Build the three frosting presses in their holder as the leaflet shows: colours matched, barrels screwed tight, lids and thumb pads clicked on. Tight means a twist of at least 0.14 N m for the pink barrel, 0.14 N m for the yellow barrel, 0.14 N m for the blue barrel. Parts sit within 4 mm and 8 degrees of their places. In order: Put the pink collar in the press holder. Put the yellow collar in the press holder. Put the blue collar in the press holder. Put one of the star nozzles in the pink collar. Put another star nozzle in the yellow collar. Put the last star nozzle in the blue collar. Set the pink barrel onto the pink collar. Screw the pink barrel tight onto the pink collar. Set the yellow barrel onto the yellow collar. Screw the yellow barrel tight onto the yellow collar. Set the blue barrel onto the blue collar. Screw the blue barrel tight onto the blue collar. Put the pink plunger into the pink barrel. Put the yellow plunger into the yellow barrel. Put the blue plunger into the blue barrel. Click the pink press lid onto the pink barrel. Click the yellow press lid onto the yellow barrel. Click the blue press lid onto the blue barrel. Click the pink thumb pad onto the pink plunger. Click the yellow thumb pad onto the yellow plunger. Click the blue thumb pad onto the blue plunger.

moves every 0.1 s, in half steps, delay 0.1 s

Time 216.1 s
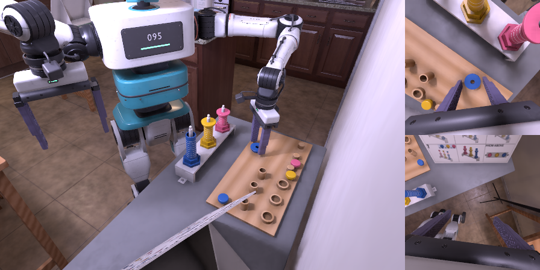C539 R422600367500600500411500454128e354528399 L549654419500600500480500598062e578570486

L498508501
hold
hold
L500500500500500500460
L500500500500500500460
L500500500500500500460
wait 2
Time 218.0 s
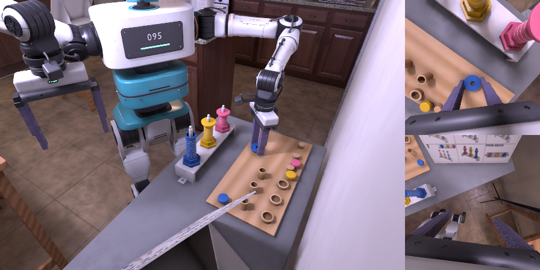C539 R422600367500600500411500454128e354528399 L549655419501600500480500598048e578570486

L470450488
L448438479
L434432474
L427432471501500502500e477464446
L427434471
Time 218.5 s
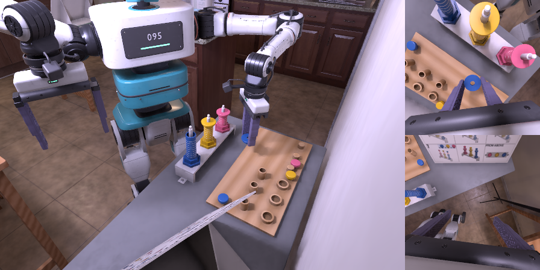C539 R422600367500600500411500454128e354528399 L538641415501600500480501598048e576565480

L427432471
L427434471
L426434469
L423438469
L422440470e449460444
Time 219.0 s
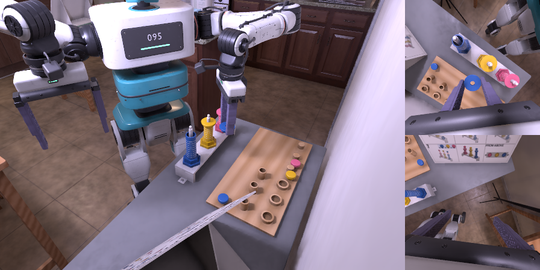C539 R422600367500600500411500454128e354529399 L516621406500600500479500598048e567556464

L421442468
L421446468
L424464470
L435482473
L457498482
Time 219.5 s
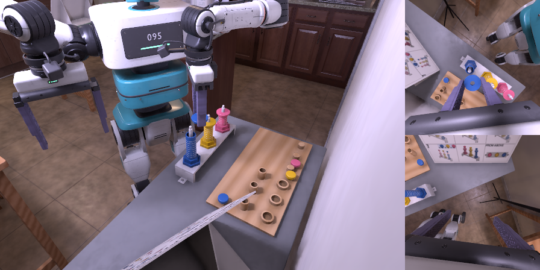C539 R422600367500600500411500454128e354528399 L495608398501600500480500598048e551547449

L476506491
L491506496
hold
hold
hold
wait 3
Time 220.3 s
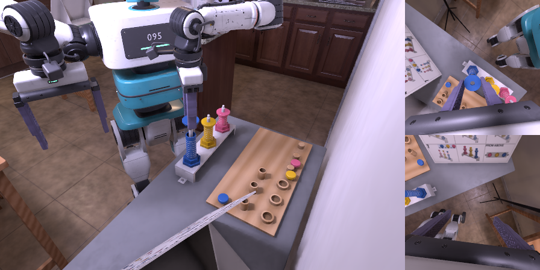C539 R422600367500600500411500454128e354528399 L490609396500600500479500598048e546547445

L498506501
L497514499e496498498
L497520499
L500524500
L500534500
L500540500
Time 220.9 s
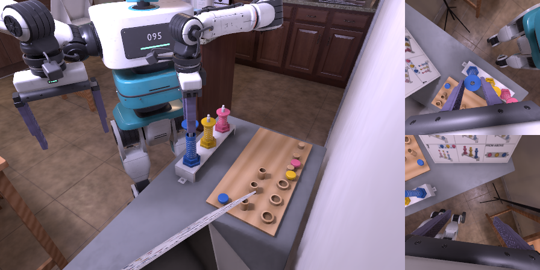C539 R422600367500600500411500454128e354528399 L490613395500600500480500598048e546548445

L500534500
L500522500
L500514500
L500508500
L500504500
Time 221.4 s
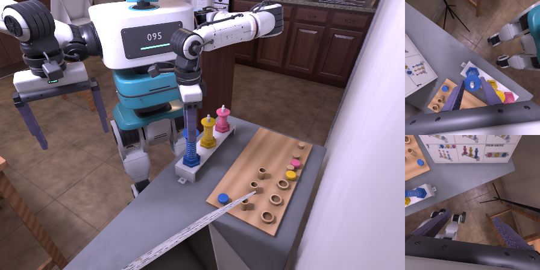C539 R422600367500600500411500454128e354528399 L490621396500600500479500598048e547552444

hold
hold
L500506500
L500510500
L500512500
L500514500
L500514500
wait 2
L500506500
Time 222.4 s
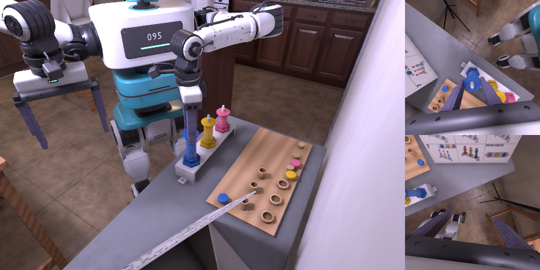C539 R422600367500600500411500454128e354528399 L490621395500600500480501598048e547553444

L500500500500498500514
L500498500500498500512
hold
hold
hold
hold
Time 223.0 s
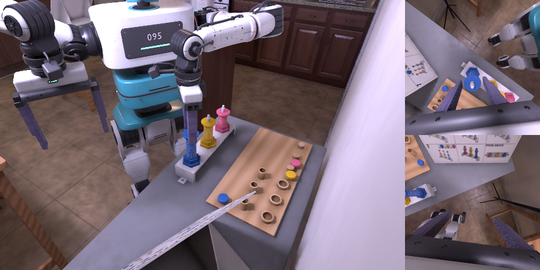C539 R422600367500600500411500454128e354528399 L490621395500600500479500598060e547553444

hold
hold
L500484500
L503470501
L514468501502498499500
L532476502502496499484e511482514
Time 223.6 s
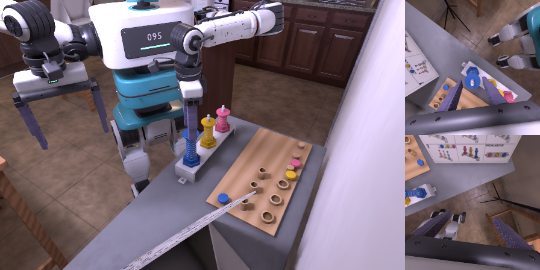C539 R422600367500600500411500454128e354528399 L490617396500600500479500598060e547551445

L558498500501492497500
L582522501501488495500
L594536502503486494500
L597538503502486492500
L597538503500486493500
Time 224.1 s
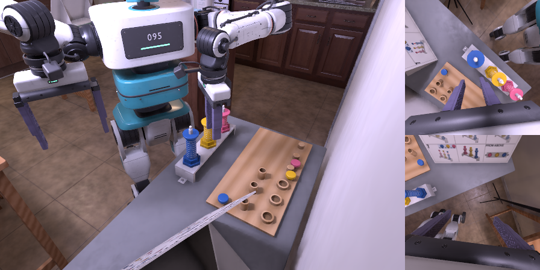C539 R422600367500600500411500454128e354528399 L507619396503600502470500596044e555552451

L597538503501486495500e533514532
L598538500503486494500e525510527
L598536500502486492500
L596538501503486494500
L597538503503486494500
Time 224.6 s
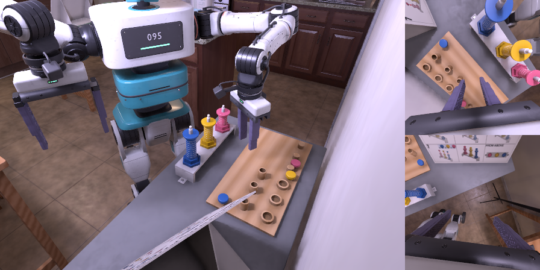C539 R422600367500600500411500454128e354528399 L537630396509599505457500590044e564556459

L597538503502488492500
L596536501502488492500
L596536501503486494500e508516509
L596536501501486495500e506512506
L587534502501488495500
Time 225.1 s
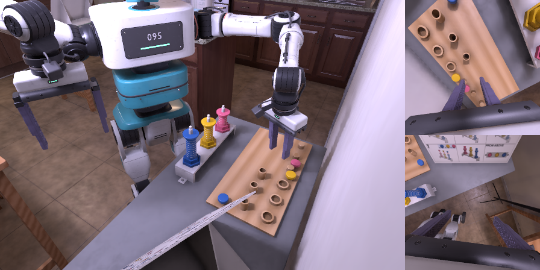C539 R422600367500600500411500454128e354528399 L561640397513599509447499585044e568562464

L574530503501490495500
L547526500502494496500
L521522499501496497500
L506512499
hold
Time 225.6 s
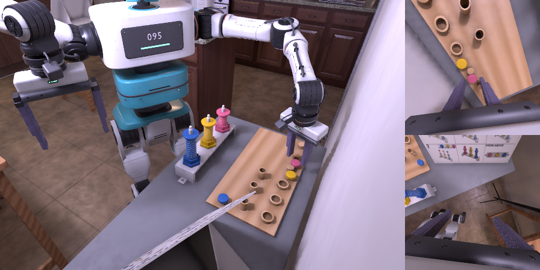C539 R422600367500600500411500454128e354528399 L577648397515598512440499580044e568567463

hold
hold
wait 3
L500510500
L498522501
L498528501
